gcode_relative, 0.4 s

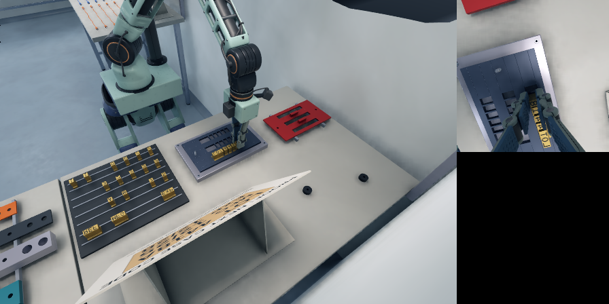R 488 184 49, 0 0 -100, 100 -1 0, 13. Base. Camera 920 -140 618, -54 36 -76, 54 84 1

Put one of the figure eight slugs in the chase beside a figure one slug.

G91 G1 X0.2 Y0.4 Z-4.2 A0.0 B0.0 C0.0 S27.5
